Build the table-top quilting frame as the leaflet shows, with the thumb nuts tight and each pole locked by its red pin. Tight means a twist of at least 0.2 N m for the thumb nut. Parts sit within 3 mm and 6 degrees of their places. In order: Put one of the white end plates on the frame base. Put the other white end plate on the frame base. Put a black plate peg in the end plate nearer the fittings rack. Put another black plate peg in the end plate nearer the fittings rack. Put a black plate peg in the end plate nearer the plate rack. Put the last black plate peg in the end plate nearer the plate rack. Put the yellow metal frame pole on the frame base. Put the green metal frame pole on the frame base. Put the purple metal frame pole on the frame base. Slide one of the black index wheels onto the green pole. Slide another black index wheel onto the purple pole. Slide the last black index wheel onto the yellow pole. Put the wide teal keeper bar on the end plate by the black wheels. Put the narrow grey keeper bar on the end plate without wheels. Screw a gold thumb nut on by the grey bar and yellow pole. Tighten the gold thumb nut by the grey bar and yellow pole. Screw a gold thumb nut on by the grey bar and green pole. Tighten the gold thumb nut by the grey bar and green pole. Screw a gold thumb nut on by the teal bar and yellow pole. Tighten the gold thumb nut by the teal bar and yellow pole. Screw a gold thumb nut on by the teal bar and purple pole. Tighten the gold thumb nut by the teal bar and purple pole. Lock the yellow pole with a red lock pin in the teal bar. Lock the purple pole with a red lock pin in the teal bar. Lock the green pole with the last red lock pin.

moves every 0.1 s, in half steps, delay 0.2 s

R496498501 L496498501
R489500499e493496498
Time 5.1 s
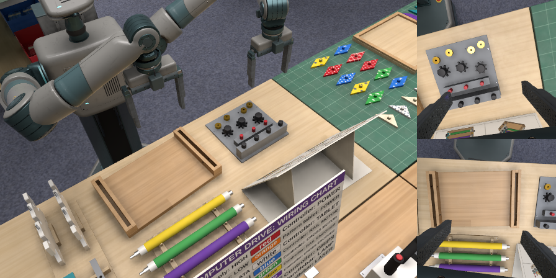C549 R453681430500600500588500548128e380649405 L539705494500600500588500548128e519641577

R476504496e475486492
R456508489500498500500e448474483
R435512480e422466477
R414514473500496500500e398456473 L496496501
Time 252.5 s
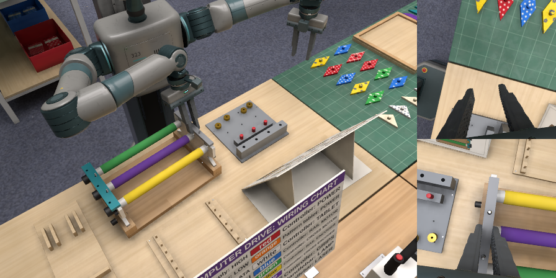C549 R473724454515597481421500439017e396658414 L575712531500600500586500448045e580683606

hold
hold
hold
R496500501500500500515
hold
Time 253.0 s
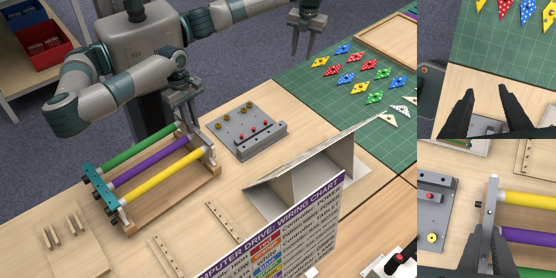C549 R473725454515597481421500438017e397659414 L575712531500600500586500448045e580683606

R498498501
hold
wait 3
R496484501
R496470501500500500505
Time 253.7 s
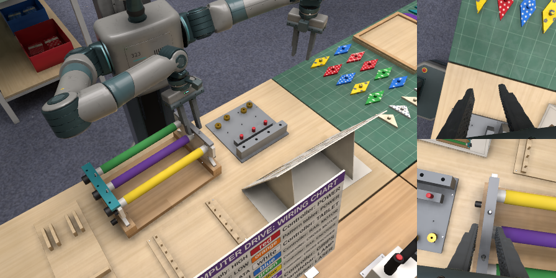C549 R473725454515597481421500438032e397659414 L575712531500600500586500448045e580683606

R496456501
R496452501
R499454502500496500497
R502460506500492500500
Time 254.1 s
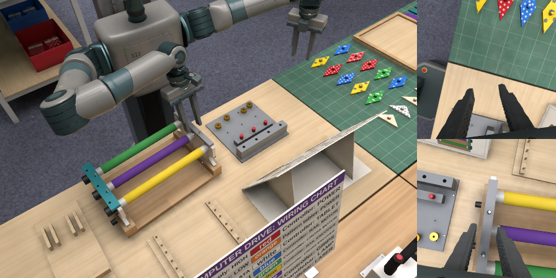C549 R473720454515597481421500439037e396657415 L575712531500600500586500448045e580683606

R505472513501482502500
R511482520501474504500
R517492525501464504500
R520496528503460503500
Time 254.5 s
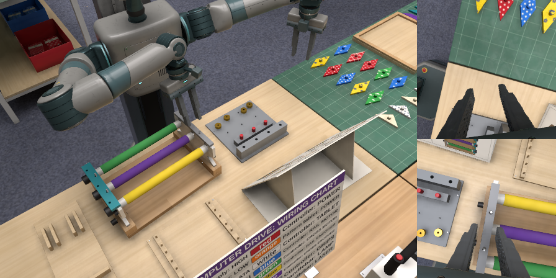C549 R474714455515597482425500434034e396654416 L575712531500600500586500448045e580683606

R520498528503458503500
R520500528503456505505
R522500527502456506500
R522500527501456504497
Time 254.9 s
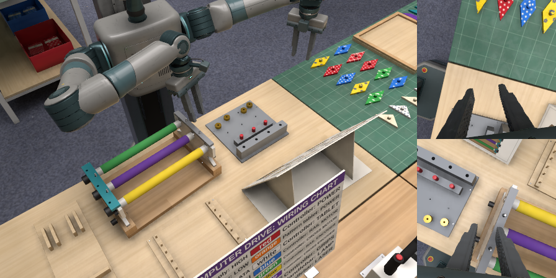C549 R477714459516598487442499419037e399655416 L575712531500600500586500448045e580683606

R520500530503456503500
R520500530503456503500
R520498530503456503500
R518498530502456506500
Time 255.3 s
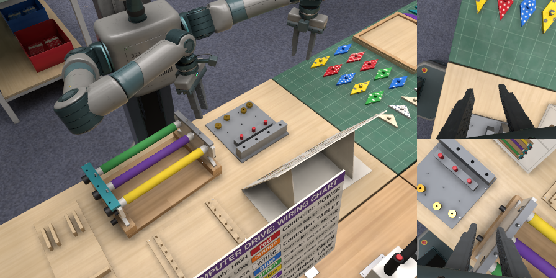C549 R481714464516598492465498407036e404658416 L575712531500600500586500448045e580683606

R518500530502458506500
R518500528503458505505
R518502528503458503500e531514508
R515502527501456504497
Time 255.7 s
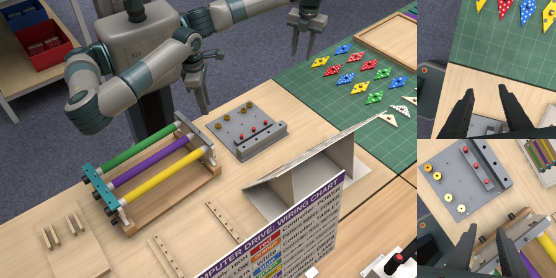C549 R485714469514599497489499401039e410660417 L575712531500600500586500448045e580683606

R511508526499456504500
R510510522499456504500
R507514519499456502500
R505516517497456503500
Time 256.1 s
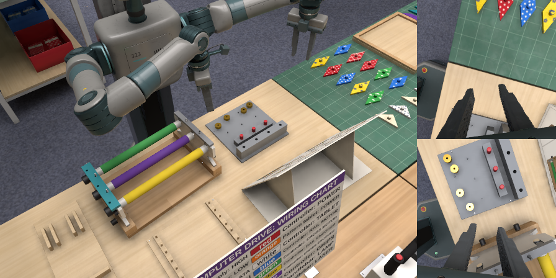C549 R488715473511599501514499401038e415662419 L575712531500600500586500448045e580683606

R503518518497456503500
R503518518497458505500
R503518518497458505500
R504518515497458505500
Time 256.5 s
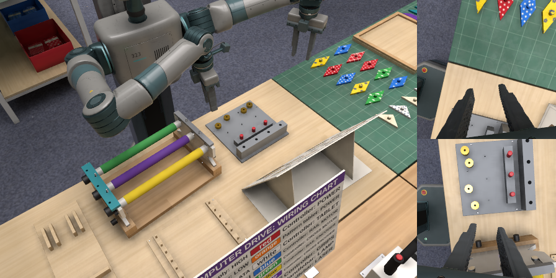C549 R489718476509600502539499408038e419666420 L575712531500600500586500448045e580683605

R504518515497456503500
R505518517497456503500
R505518517497456503500
R505518517497456503500
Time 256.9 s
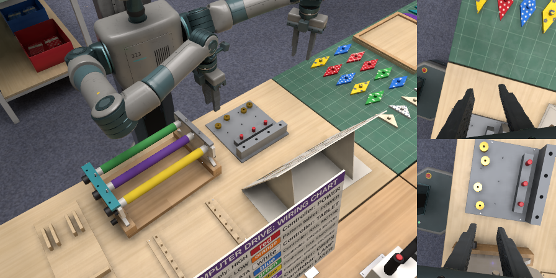C549 R490721479506600502560499420038e424669421 L575712531500600500586500448045e580683605

R505518517497456505500
R504518515497456505500
R504518515497458505500
R504520515497458503500
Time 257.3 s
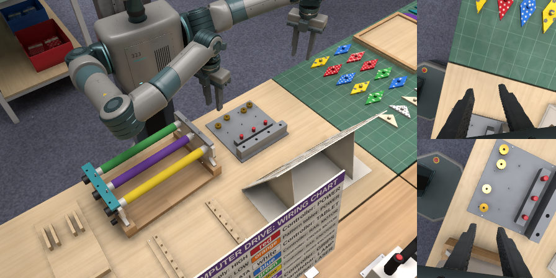C549 R491724481503600502579499438038e428672423 L575712531500600500586500448045e580683605

R502520514497456503500e517500510
R501520512498456501500e508486508
R501520510498456501500
R502522508500456500500
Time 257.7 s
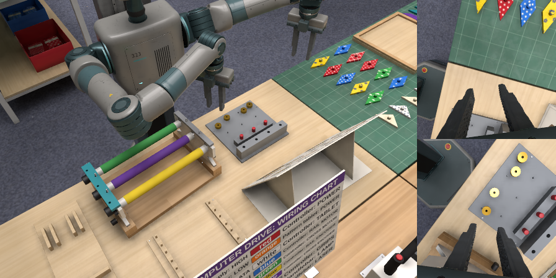C549 R492728484500600500592500460038e432675425 L575712531500600500586500448045e580683605

R500524508500456500500
R500526506500456500500
R498526507500456500500
R498526507500456500500
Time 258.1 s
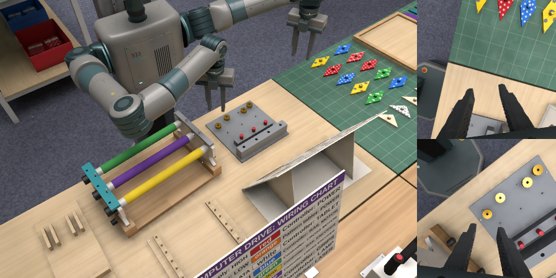C549 R493732485500600500599500484038e433675425 L575712531500600500586500448045e580683606

R498526507500456500500
R498524507500458500500
R500524506500458500500
R500524506499458498500
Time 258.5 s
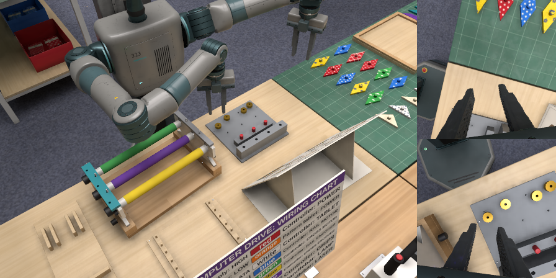C549 R493736486500600500600500510038e435679425 L575712531500600500586500448045e580683606

R500524506499462498500
R499526504500470500500
R499532504500480500500
R499536502500486500500
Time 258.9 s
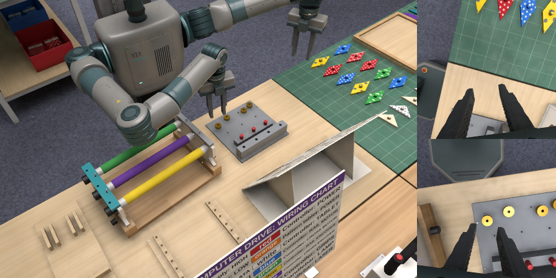C549 R493741487500600500595500533038e436683425 L575712531500600500586500448045e580683606

R499534502
R501528502
R499516502
hold
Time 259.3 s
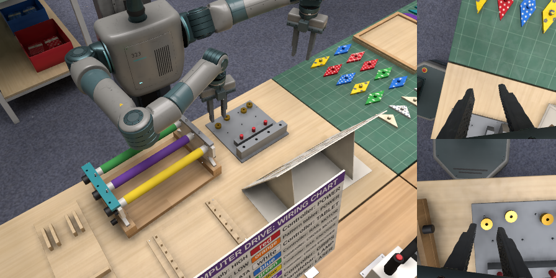C549 R494747487500600500592500540038e436687425 L575712531500600500586500448045e580683606

hold
hold
R498510499500502500503
R498522499
R498532499500502500495
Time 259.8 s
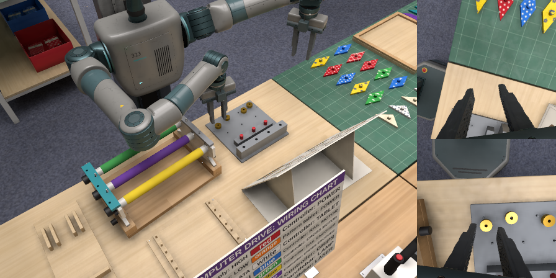C549 R494748487500600500592500540038e436689425 L575712531500600500586500448045e580683606

R496536501500502500494
R496534501
R496532501
R496528501
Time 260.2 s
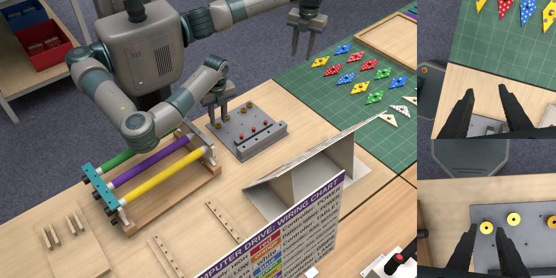C549 R494753487500600500592500539035e436692425 L575712531500600500586500448045e580683606

R496522501
R498514501
hold
hold
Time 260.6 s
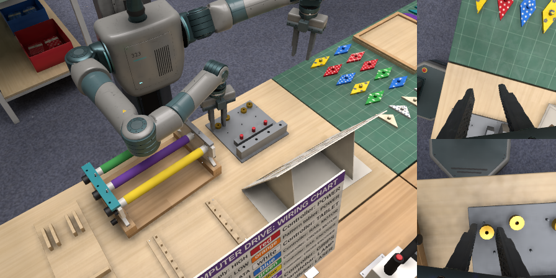C549 R494758487500600500592500539035e436695425 L575712531500600500586500448045e580683606

hold
R496498501500500500484
hold
hold
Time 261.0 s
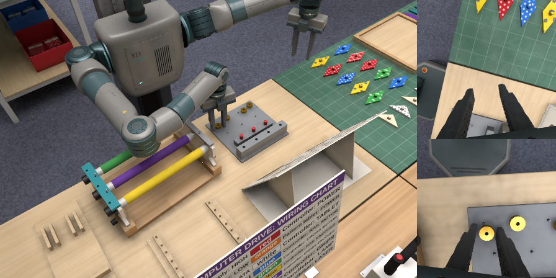C549 R494759487500600500592500539035e436696425 L575712531500600500586500448045e580683606

R498498501
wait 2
R498488501
R498476501
R498466501499498498500
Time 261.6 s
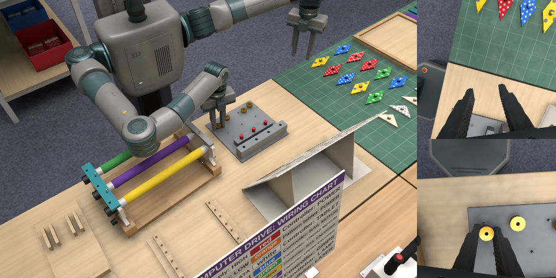C549 R494759487500600500592500539025e436696425 L575712531500600500586500448045e580683606

R498462501499496498500
R496454501500492500500
R496446499500486500500
R497432497500478500500
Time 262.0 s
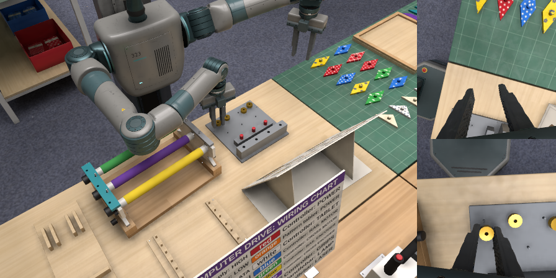C549 R494754487500600500592500540025e436693425 L575712531500600500586500448045e580683606

R495420495500468500500
R494408493500462500500
R495402495500460500500e495436503
R495400495500458500500e489414507 Le501504496
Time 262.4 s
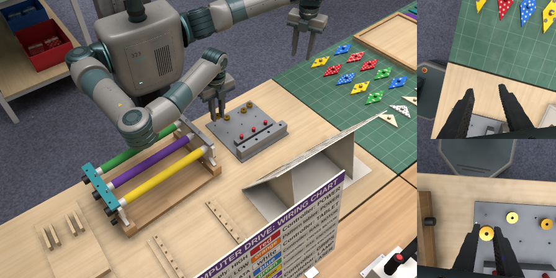C549 R493743486500600500585500552025e436687425 L575712531500600500586500448045e580683606

R497402495500458500500e486410510
R494404493500458500500e484414510
R493410489500458500500e478416512
R488422476500458500500
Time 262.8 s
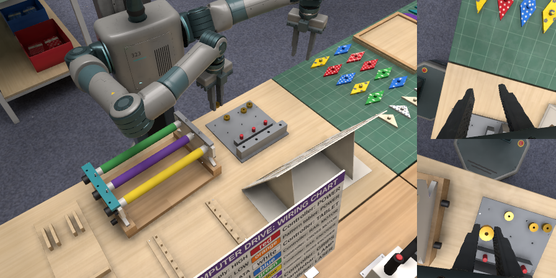C549 R493727485500600500570500571025e434674426 L575712531500600500586500448045e580683605

R482436461500458500500e463456493
R476450446500458500500e450462484
R473460435500458500500e445468479
R472466431500456500500e443472480
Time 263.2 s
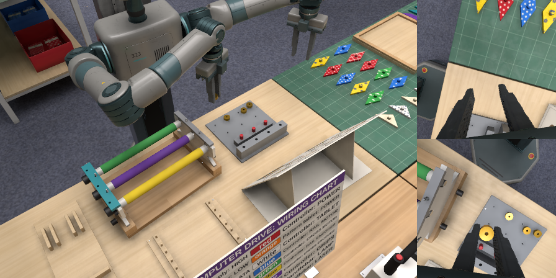C549 R492714481500600500551500586025e429663426 L575712531500600500586500448045e580684605

R470468431500456500500e440470483
R470470431498458501500
R469470429498458501500
R469474428498458501500
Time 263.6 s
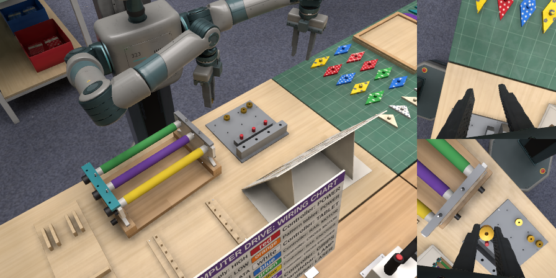C549 R487709469500600501528499596025e419657423 L575712531500600500586500448045e580683605

R466478426500460500500e454514475
R466486426500464500500
R469494429498468501500
R475504443498476501500
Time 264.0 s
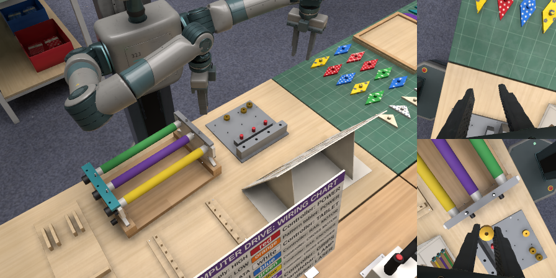C549 R483705457500600501504499600025e411658419 L575712530500600500586500448045e580683605

R481512459498482501500
R488516476
R490514486500494500500
R494510493
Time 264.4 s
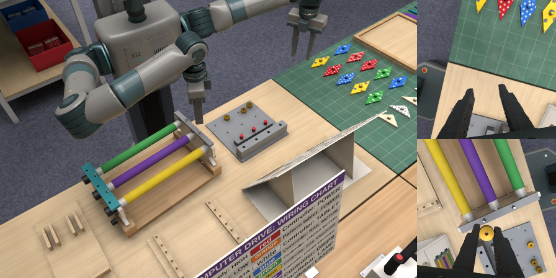C549 R479706448500600500490500600025e405661415 L575712531500600500586500448045e580683606

R496504499
hold
hold
hold
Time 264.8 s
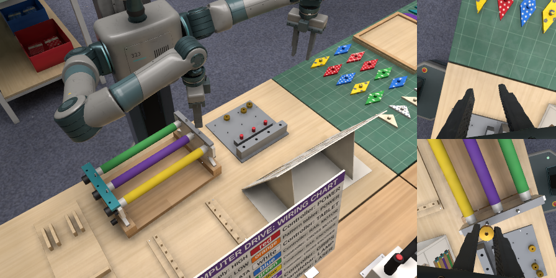C549 R478708447500600500489500599025e403663414 L575712531500600500586500448045e580683606

hold
R496508501
R498516501499498498500
R499524502
R499526502
R499524504500500500500
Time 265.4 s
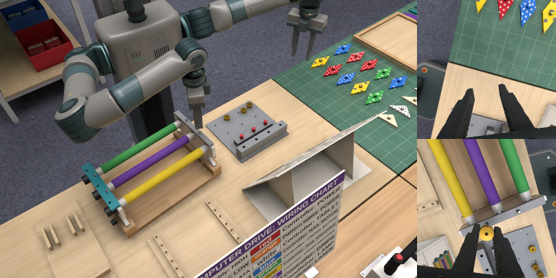C549 R479709447500600500488500599025e403664414 L575712531500600500586500448045e580683606

R499522502
R499518502
R499518502
R498516501
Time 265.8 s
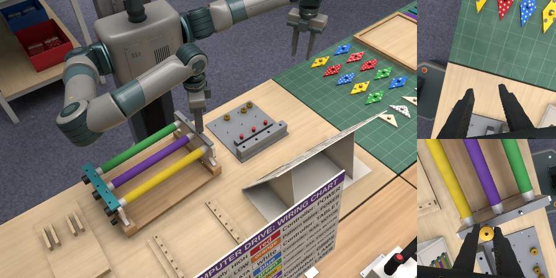C549 R479714447500600500488500599025e404666413 L575712531500600500586500448045e580683606

R496514501
R496510499
hold
hold
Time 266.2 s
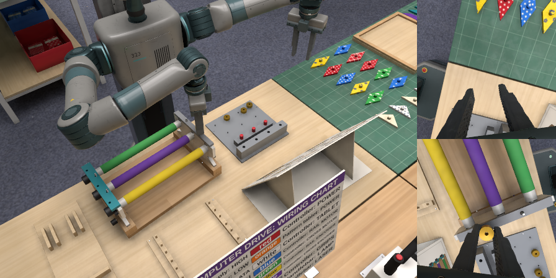C549 R479716447500600500488500599025e404668413 L575712531500600500586500448045e580683606

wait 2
R499500502
R499502502
R501504502
R499504502
